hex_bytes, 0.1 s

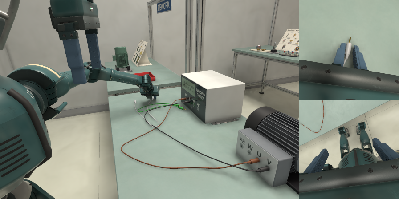R -125 77 370, 0 100 0, 3 0 -100, 110. L -7 452 1153, 18 71 68, 97 0 -25, 20. Base. Camera 469, -2 38 93, 100 6 0

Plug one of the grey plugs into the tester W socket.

8008008008008008000007F180080C800800800D21800800800
